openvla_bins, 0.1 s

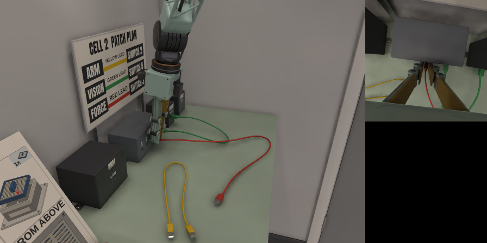R -90 46 982, -16 87 47, 32 -41 86, 18. Base. Camera 525, 0 -90 -43

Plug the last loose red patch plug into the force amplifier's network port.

129 125 126 128 128 128 27 128 128 128
